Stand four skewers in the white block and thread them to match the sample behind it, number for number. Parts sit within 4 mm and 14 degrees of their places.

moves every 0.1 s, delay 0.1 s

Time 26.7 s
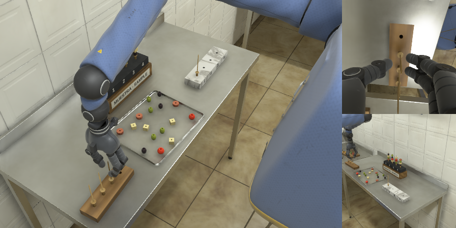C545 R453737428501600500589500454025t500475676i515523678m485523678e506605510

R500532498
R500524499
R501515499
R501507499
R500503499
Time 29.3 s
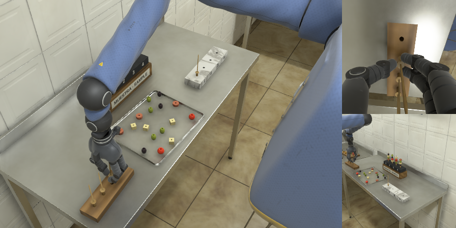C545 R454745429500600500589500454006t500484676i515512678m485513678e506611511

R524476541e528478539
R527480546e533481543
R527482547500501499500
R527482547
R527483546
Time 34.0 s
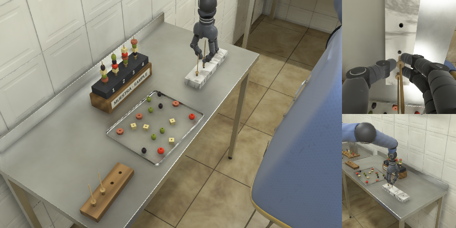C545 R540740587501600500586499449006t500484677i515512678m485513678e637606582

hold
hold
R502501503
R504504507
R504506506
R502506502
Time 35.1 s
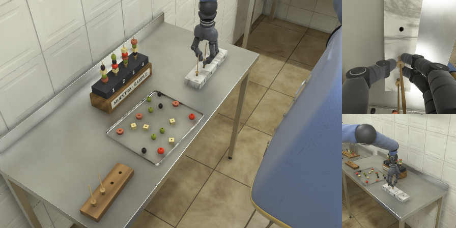C545 R541745589501600499586499449006t500484677i515512678m485513678e637608582

hold
hold
hold
R500501499
R500505499
R500507499
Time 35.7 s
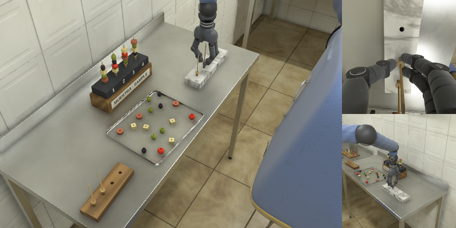C545 R541746590501600500586499449006t500484677i515512678m485513678e636609582

R500506498e500510501
R500504498e503512501
R501502498t500502499i500499500e501512500
R501501498t500501500i500499500m500499500
Rt500499500i500501500m500501500
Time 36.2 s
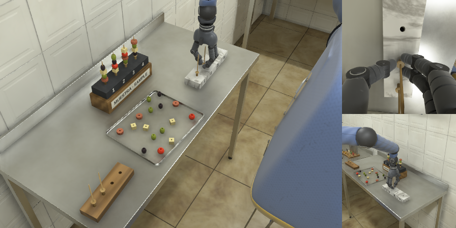C545 R541750589501600499586499449006t500484677i515512678m485513678e636613582

Rt500498500i500502500m500502500
Rt500496500i500504500m500504500
Rt500495500i500505500m500505500
Rt500493500i500509500m500509500
hold
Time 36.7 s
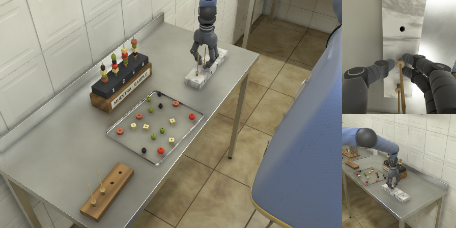C545 R541750589501600500586499449014t500480677i515516678m485516678e636613582

hold
hold
R500496499
R500486499
R500473498
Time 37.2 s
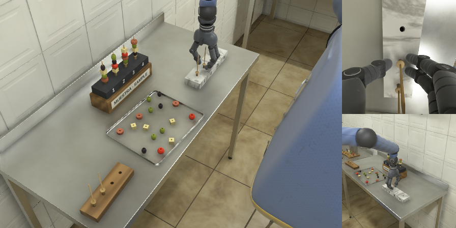C545 R541750590501600500586499449026t500475677i515523678m485524678e636613582

R500458498
R500448497
R497445493e506480498
R493449486e498479498
R484465470500499499500
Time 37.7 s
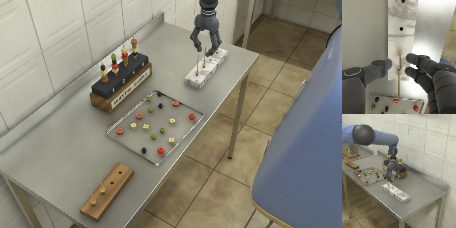C545 R541729589500600500586500449026t500475677i515523678m485524678e642606581

R476482457
R472494449
R471497448e466497502
R472497448e463495500
R473498448e462496499
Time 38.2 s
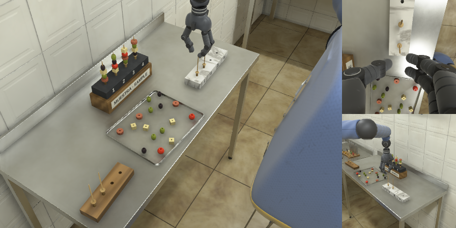C545 R529720568501600501586500450026t500475677i515523678m485524678e630601581

R473499448499499500500e461500498
R472498448e460499497
R472499448e457499495
R472498448e453486491
R472498448e452484489
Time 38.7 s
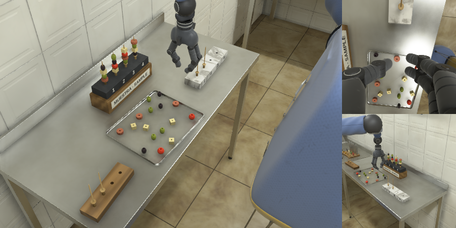C545 R515719541501600500587499451026t500475677i515523678m485524678e608599579

R473498448e453491488
R473499448500499500500e454500488
R473499449e454502486
R473498449e454502484
R472498449e454502482
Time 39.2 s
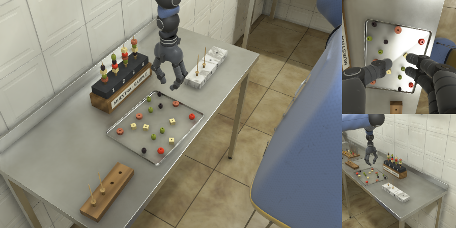C545 R500719515501600501587499451026t500475677i515523678m485524678e581594572

R472498449e454503480
R472499448500499501500e454503477
R473499448e455502475
R473499448
R472498449
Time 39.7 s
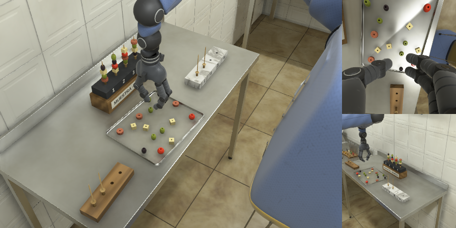C545 R486719488501600501588500452026t500475677i515523678m485524678e555594559

R472499449
R472499448e457501465
R473499448500499500500e458486460
R473498449e460484457
R472498449e464494460
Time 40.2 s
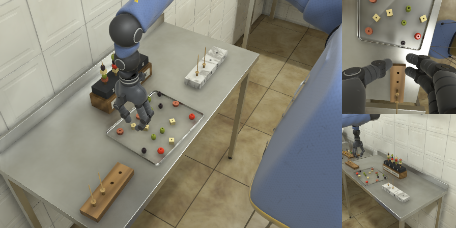C545 R471719462501600501588500452026t500475677i515523678m485524678e531592540

R473499449499499501500e467504462
R473499449e468507461
R472499449e469507459
R473499450
R476499455
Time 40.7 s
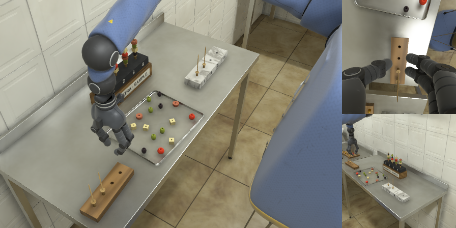C545 R457719435501600500588499453026t500475677i515523678m485524678e512592517

R480499461
R485499472
R491499482500499501500
R496499491
hold
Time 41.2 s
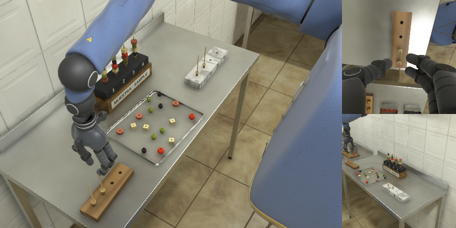C545 R447719417501600500589500454026t500475677i515523678m485524678e503594501

hold
hold
hold
hold
R501500499
R501500500
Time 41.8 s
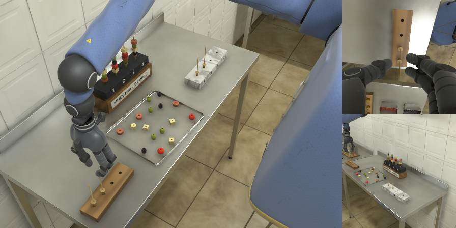C545 R447719417500600500589500454026t500475677i515523678m485524678e503594501

hold
hold
hold
R501511498
R502523498
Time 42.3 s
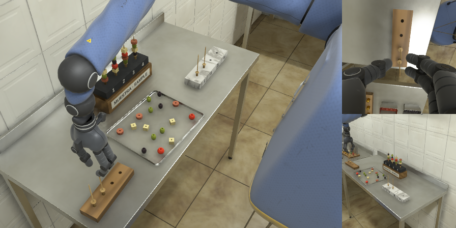C545 R447720417500600500589500454026t500475677i515523678m485524678e503594501

R502532498e495519495
R501533498e495521495
R501534498e495525495
R501534499
R501535499
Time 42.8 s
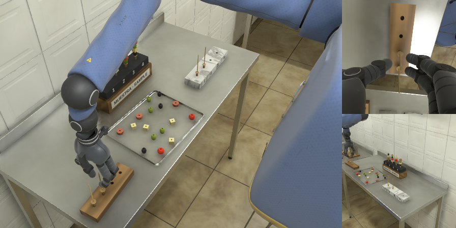C545 R447735417500600500589500454026t500475677i515523678m485524678e501604499

R501532499
R501524499
R501515499
R501507499
R501503499
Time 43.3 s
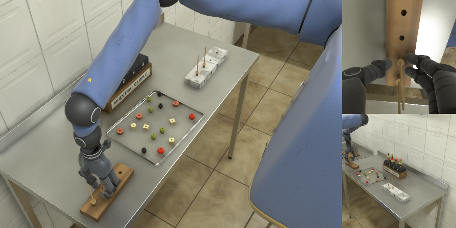C545 R447750417500600500589500454026t500475677i515523678m485524678e499615498

hold
hold
Rt500505500i500495500m500495500
Rt500506500
Ri500495500m500495500
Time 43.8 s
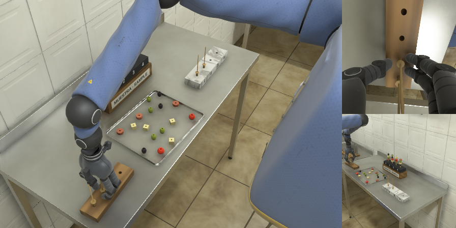C545 R447751417500600500589500454022t500477677i515521678m485522678e499616498

Rt500506500i500495500m500494500
Rt500506500i500495500m500495500
Rt500506500i500495500m500494500
Rt500506500i500494500m500494500
Rt500502499i500499499m500499499
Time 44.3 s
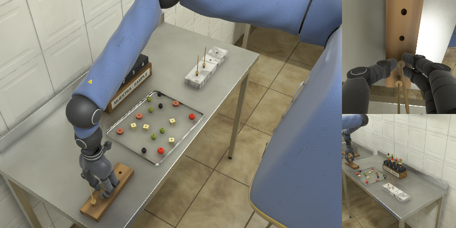C545 R447751417500600500589500454007t500485677i515515679m485515679e499616498

Rt500504498i500497498m500498498
Ri500497498m500498498
Rt500505498i500495499m500496499
Ri500496499
hold
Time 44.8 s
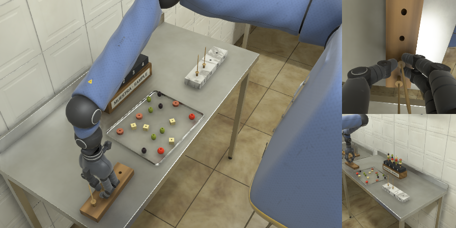C545 R447751417500600500589500454005t500486677i515514678m485514678e499616498

hold
R500490499
R501481501
R507473509e506480511
R513471518
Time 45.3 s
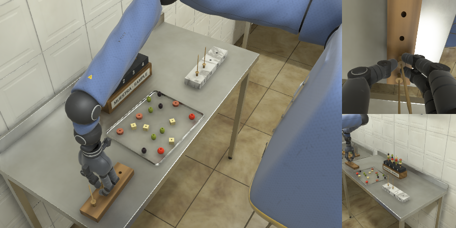C545 R448746417500600500589500454005t500486677i515514678m485513678e500613498

R521473530
R527478539500501499500
R529482545
R529484545e530484543
R530485544e532484542
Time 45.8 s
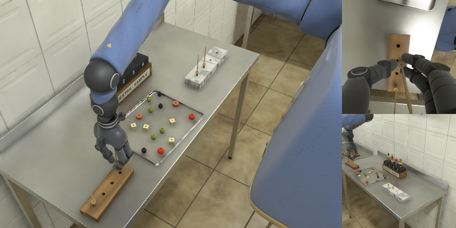C545 R460735436500600500589500453005t500486677i515514678m485513678e510603516

R530485544e534485541
R530486544e535488539
R530486544500501498500e537488538
R529485543e539488537
R529485544e542489537
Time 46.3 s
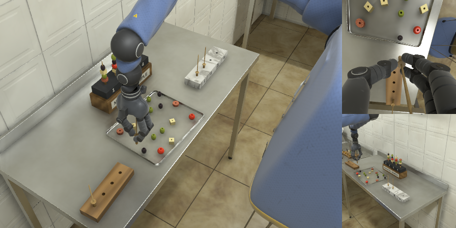C545 R475727460500600500588500453005t500486677i515514678m485513678e528594538

R529486544e542489533
R530485544e545490533
R530486543e547491532
R529485543500501499500e548490529
R529485544e549491526
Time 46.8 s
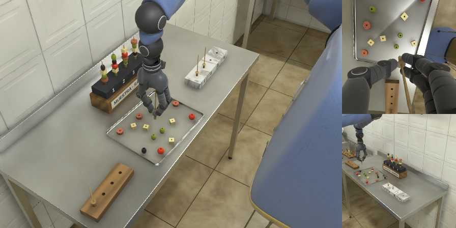C545 R490720484500600499588499453005t500486677i515514678m485513678e552588556

R529485544e550492524
R530485543e552491522
R530485543500500499500e554493521
R529485544e553495518
R529485544e553496516
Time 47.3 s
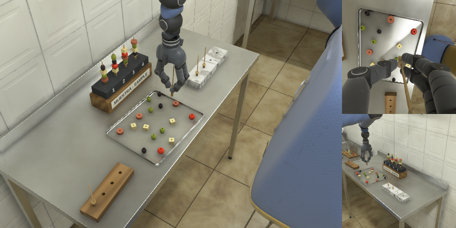C545 R504714506501600499588499452005t500486677i515514678m485513678e579583569

R529486543e553497514
R529487543e553499512
R529487544500501499500e551501509
R528487545e550501507
R528489546e547502505
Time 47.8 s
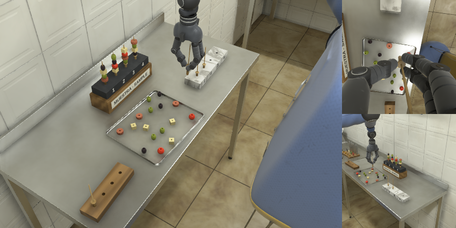C545 R521706533502600498587498451005t500486677i515514678m485513678e608581576

R527490547
R527491547
R526494546501501499500
R525496547e534508501
R523498549e530507500
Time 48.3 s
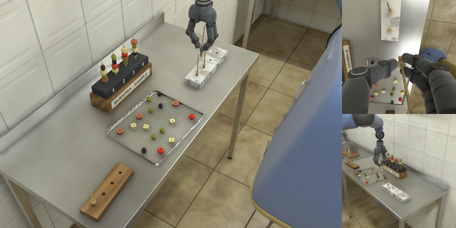C545 R535703558502600498587497451005t500486677i515514678m485513678e632584578

R521502550501500499500e525508500
R519507549e518510500
R516513549e511511501
R513520547e505512502
R511529542e499514503
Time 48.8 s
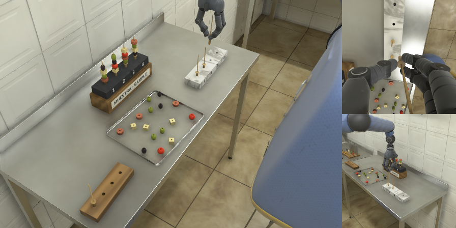C545 R545707585503600497587496451005t500486677i515514678m485513678e645588578

R510537536e494518504
R507543528501501500500e492518504
R505547520e487522505
R503545512e491529505
R501538505e497532504
